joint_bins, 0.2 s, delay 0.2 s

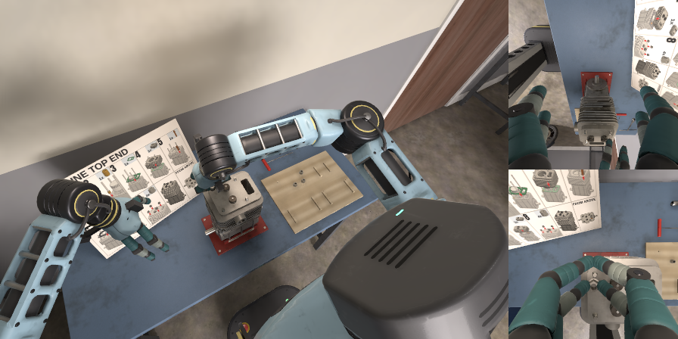R joints 105 4 -92 87 -95 87 -6, 478 76 293, 34 0 -94, 1 -100 0, 0, tips 19 -5 130, 19 6 130, -19 12 131, -19 -12 131. L joints 99 74 -84 113 -69 90 42, 418 257 302, 0 -31 -95, 100 1 0, 112, tips 19 66 131, 19 -66 131, -19 -66 131, -19 66 131. Torso joints 727. Base. Camera 117 174 923, 45 -30 -84, -48 -88 6

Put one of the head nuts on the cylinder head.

126 128 126 125 126 125 125 0 128 128 128 128 128 128 128 128 128 128 128 128 128 128 128 128 128 128 128 255 128 128 128 128 128 128 128 128 128 128 128 128 128 128 128 128
